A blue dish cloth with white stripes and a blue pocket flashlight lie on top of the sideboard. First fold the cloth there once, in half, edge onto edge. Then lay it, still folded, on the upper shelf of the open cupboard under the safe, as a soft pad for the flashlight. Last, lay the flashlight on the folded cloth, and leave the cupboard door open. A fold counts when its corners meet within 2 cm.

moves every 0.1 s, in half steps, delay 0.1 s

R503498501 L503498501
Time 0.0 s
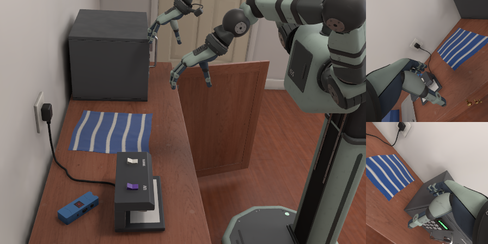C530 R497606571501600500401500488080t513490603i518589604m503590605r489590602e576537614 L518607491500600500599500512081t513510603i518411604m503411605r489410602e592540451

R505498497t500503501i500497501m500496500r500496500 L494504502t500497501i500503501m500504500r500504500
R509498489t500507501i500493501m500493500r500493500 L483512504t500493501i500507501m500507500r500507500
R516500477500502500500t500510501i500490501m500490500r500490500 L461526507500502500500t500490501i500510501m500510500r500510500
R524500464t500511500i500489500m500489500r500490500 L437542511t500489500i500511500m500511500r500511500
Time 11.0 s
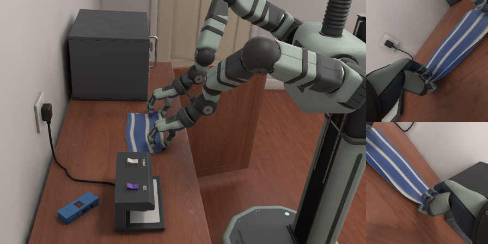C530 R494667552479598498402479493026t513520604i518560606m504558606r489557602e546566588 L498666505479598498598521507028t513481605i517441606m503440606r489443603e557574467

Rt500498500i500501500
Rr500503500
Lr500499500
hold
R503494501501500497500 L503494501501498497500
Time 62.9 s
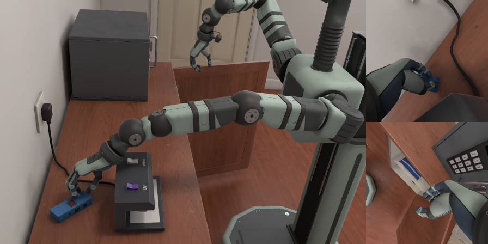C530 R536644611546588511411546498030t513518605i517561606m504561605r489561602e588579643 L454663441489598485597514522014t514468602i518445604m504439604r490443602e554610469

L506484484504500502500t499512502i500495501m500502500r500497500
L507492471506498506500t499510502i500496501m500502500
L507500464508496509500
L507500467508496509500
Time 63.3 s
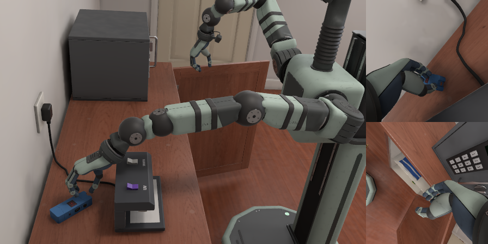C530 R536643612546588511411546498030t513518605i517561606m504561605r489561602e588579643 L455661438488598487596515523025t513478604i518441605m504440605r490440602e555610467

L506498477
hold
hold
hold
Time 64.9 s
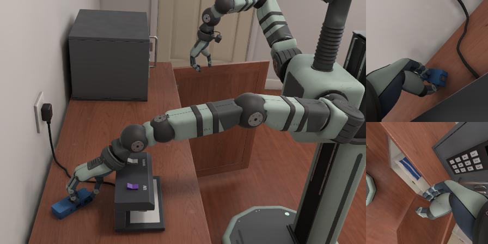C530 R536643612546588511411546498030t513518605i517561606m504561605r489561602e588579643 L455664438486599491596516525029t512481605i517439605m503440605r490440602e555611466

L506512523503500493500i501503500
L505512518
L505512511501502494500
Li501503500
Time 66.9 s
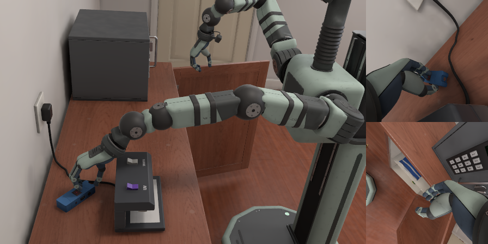C530 R536643612546588511411546498030t513518605i517561606m504561605r489561602e588579643 L455661446490599492596511525028t513481605i518441606m503440605r490440602e555607470

hold
Lt500503500i500497500m500497501r500497500
L504498499498502501500t500506500i500493500m500493501r500493500
L502500499t500509500i500490500m500490500r500490500
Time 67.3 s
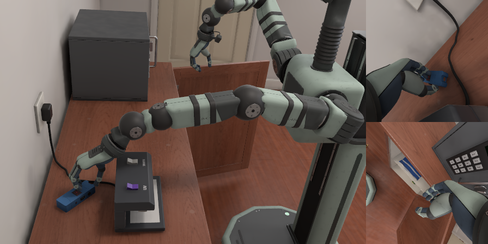C530 R536643612546588511411546498030t513518605i517561606m504561605r489561602e588579643 L455661446490599491596511525031t513482605i517439605m503439605r490439602e555607470

L501500497499504503500t500511500i500489500m500489500r500489500
L501502497t500512500i500489500m500489500r500489500
L501500497499504503500t500512500i500489500m500489500r500489500
L500502500t500512500i500489500m500489500r500489500
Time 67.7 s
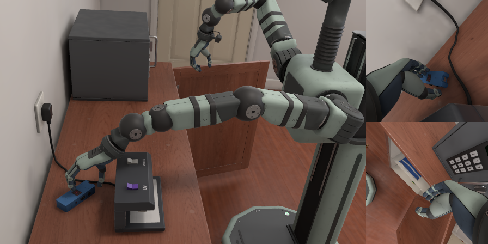C530 R536643612546588511411546498030t513518605i517561606m504561605r489561602e588579643 L454662446489599491597513522060t513497605i517424606m503424606r490424602e555608469

L500502500499504503500t500512499i500489499m500489499r500489500
L502502499t500510498m500490499
L501502497499502503500i500494499m500493500r500493500
L501502497499504503500
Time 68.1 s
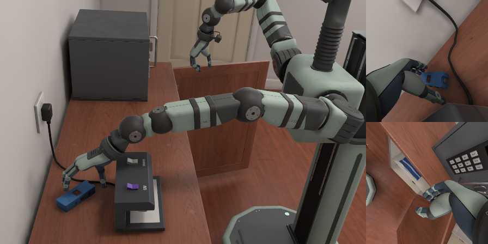C530 R536643612546588511411546498030t513518605i517561606m504561605r489561602e588579643 L453662445487599491597515520081t512509603i517413605m503412605r489412603e555609469

hold
L502500499
L502500499500502500500
L502502499
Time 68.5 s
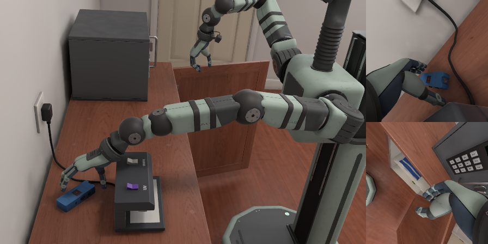C530 R536643612546588511411546498030t513518605i517561606m504561605r489561602e588579643 L453663445486599491597515518081t513510603i517411604m503410605r489409603e554610468

L502502499499502503500
L503502501
L504502499
L504504499
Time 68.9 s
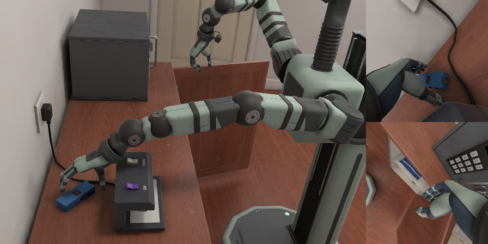C530 R536643612546588511411546498030t513518605i517561606m504561605r489561602e588579643 L453663445485598490597516517081t513511603i517411604m503410605r489409603e555610468

L504508499
L503510501
L506510501
L506508501
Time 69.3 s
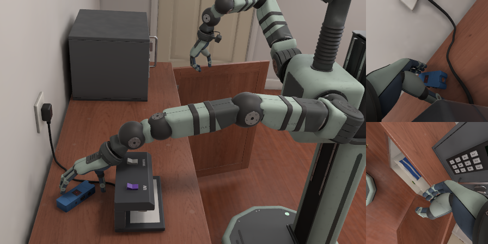C530 R536643612546588511411546498030t513518605i517561606m504561605r489561602e588579643 L453666445485598491597516517081t513511603i517411604m503410605r489409603e554611468

hold
hold
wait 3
L502498499
hold
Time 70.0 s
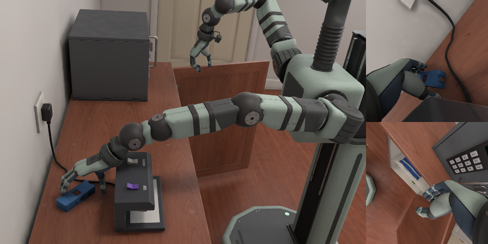C530 R536643612546588511411546498030t513518605i517561606m504561605r489561602e588579643 L453666445485598490597516517081t513511603i517411604m503410605r489409603e554612468

hold
hold
hold
hold
L504498499
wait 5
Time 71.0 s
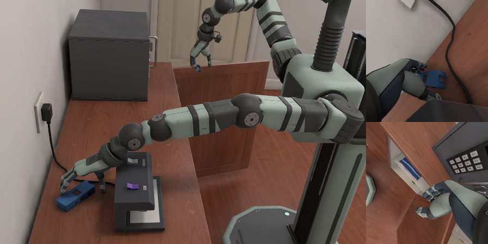C530 R536643612546588511411546498030t513518605i517561606m504561605r489561602e588579643 L452666445485598490597516517081t513511603i517411604m503410605r489409603e554612468

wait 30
L507498496t500493502i500505502m500502500r500502500
L507498493t500490502i500508502m500505500r500505500
L507496488499498498500t500487501i500511501m500508500r500508500
L507498486499496498500t500488500i500511500m500510500r500510500
L509498484499496498500t500490500i500509499m500511500r500511500
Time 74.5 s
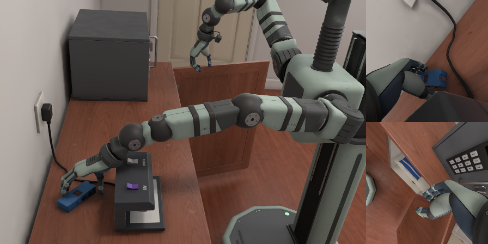C530 R536643612546588511411546498030t513518605i517561606m504561605r489561602e588579643 L453666443486598490597516518072t513501605i517419606m503414605r490415603e554612467

L512498485499496498500t500496500i500509500m500512500r500511500
L512498485498496497500t500495500i500504500m500498500r500511500
L513498484498496497500t500499500i500501500m500499500r500504500
L513498484499494496500t500490499i500503499m500501499r500504500
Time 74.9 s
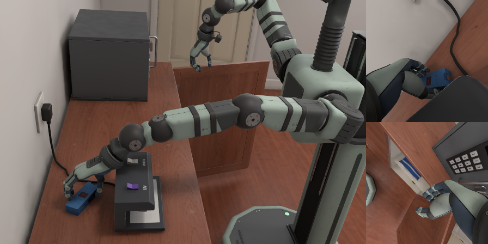C530 R536643612546588511411546498030t513518605i517561606m504561605r489561602e588579643 L454665440488599488597515520053t513492605i517430606m503424606r490428602e555612467

L514498486499494496500t501478496i500511499m500509499
L515498487499496496500i500510499
L515496487499498496500t501485497i500510499m500509499r500503500
L514496488501496494500t501492499i500508499m500507500r500506500
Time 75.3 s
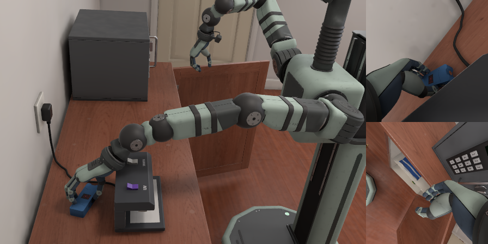C530 R536643612546588511411546498030t513518605i517561606m504561605r489561602e588579643 L457665437491599487596512524039t513481603i518433605m503427605r490431602e555610466

L513496491501496494500t500496500i500506500m500505500
L512500492499498496500t500498500i500504500m500503500
L510500493499498496500t500499500i500502500m500501500
Lt500499500i500501500
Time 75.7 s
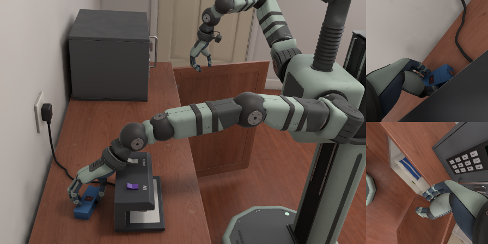C530 R536643612546588511411546498030t513518605i517561606m504561605r489561602e588579643 L458664435495599487596509525038t513483604i518435605m503430605r490437602e555611466

L506500498t500501500m500499501
hold
Li499500500
hold
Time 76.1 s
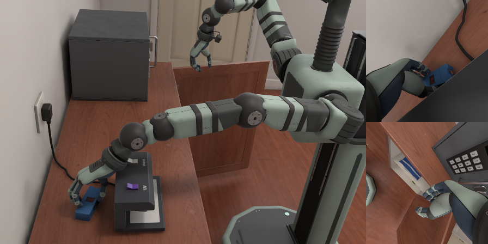C530 R536643612546588511411546498030t513518605i517561606m504561605r489561602e588579643 L459664435496599487596508526040t513484604i518434605m503429606r490437602e555611466

L504496499i500501500
L505494497i501500500
L503492491499498503500t500501500i501499500r500499500
L500492486499496506500m500499499r500498500
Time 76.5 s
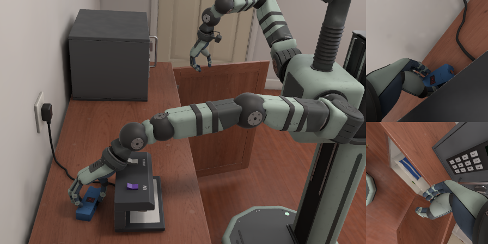C530 R536643612546588511411546498030t513518605i517561606m504561605r489561602e588579643 L459664434495599487596508527041t513485604i518434605m503429606r490437602e555611465

L499496481498494508500t500502500i500498500m500498499
L501500480498494508500t500507500i500495500m500495500r500492500
L500502483500494507500t500510500i500493500m500494500r500490500
L501506487501496504500m500496500r500492500
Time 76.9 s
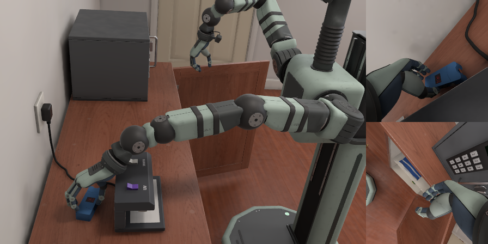C530 R536643612546588511411546498030t513518605i517561606m504561605r489561602e588579643 L458664430491599486594513531051t512490604i518429605m503425605r490429603e555611464

L503510493499498503500t500505500m500499500
L503508498m500501500
L504504499m500502500
Lm500503500
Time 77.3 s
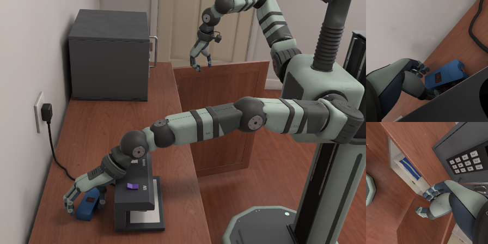C530 R536643612546588511411546498030t513518605i517561606m504561605r489561602e588579643 L457666429490598486594514532058t512495604i518427605m503424605r489426603e555613464

hold
hold
L503498498t500496500i499504500m500503500r500503500
L505498497497500499500t500494500i499505500m500505500r500504500
Li500505500m500505500r500504500
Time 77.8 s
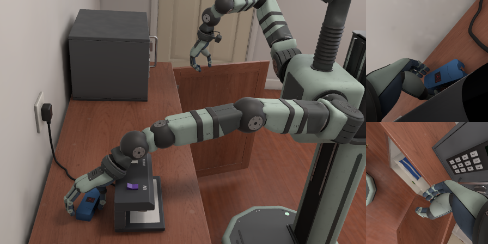C530 R536643612546588511411546498030t513518605i517561606m504561605r489561602e588579643 L457666429490598486594514531056t512495604i518427605m503427605r489426603e555613464

Lt500495500i500505500m500505500r500505500
Lt500495500i500505500m500505500r500505500
Li500505500m500505500r500505500
Lt500501500i500505500m500499500r500505500
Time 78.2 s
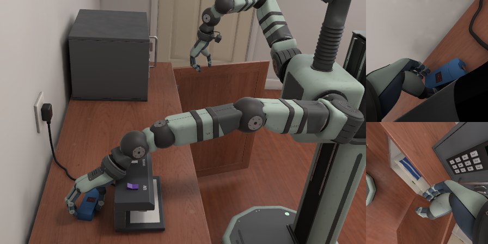C530 R536643612546588511411546498030t513518605i517561606m504561605r489561602e588579643 L458666428490598484594514531043t512489604i518435605m503432605r490433603e555613464

Li500505500m500499500r500506500
Li500505500r500506500
Li500505500r500506500
Lt500497500i500501500m500501500r500502500
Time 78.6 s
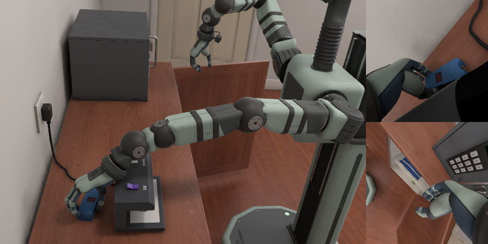C530 R536643612546588511411546498030t513518605i517561606m504561605r489561602e588579643 L458666428490598484594514531042t512490604i518440606m503432606r490440603e555613464

Lt501492499i500502499m500502499
Lt501488499i500504499m500503499
hold
L503498501t501490499i500508499m500504500r500501500
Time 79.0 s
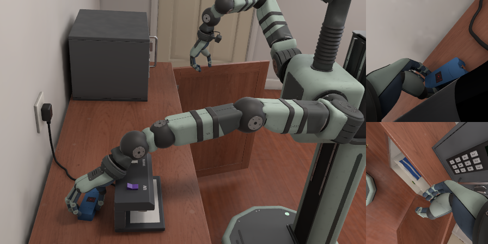C530 R536643612546588511411546498030t513518605i517561606m504561605r489561602e588579643 L458666428490598484594514531039t513488604i518440605m503433605r490441603e555613464

L502498503500498500500t500491499
L503498505500494500500r500502500
L504498509500490500500t500490499m500504499
L503498515501488502500
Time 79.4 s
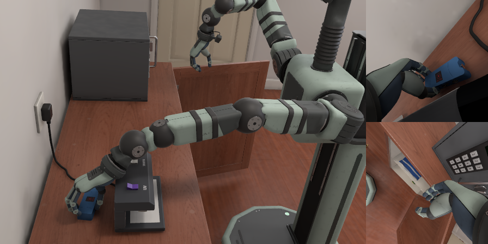C530 R536643611546588511411546498030t513518605i517561606m504561605r489561602e588579643 L457666429491598484593514533038t512487604i518440606m503433605r490442603e555613465

L504498517500484500500
L503498515500482500500
L503498515498482501500
L504498514498484501500
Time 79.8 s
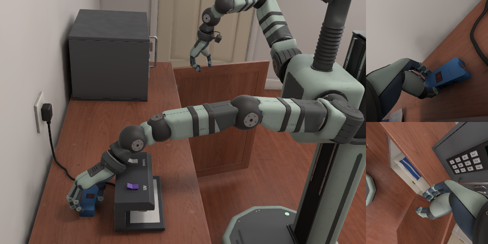C530 R536643612546588511411546498030t513518605i517561606m504561605r489561602e588579643 L457666432492598484589514543038t512488604i518441606m503434605r490443603e554614469

L505498511499486503500
L504498507499490503500
hold
hold
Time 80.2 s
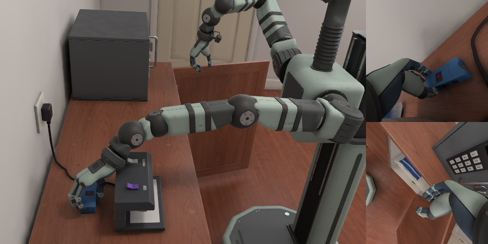C530 R536643612546588511411546498030t513518605i517561606m504561605r489561602e588579643 L457665434493598482584516552038t512488604i518441606m503434605r490443603e553616473

hold
hold
hold
L506500498
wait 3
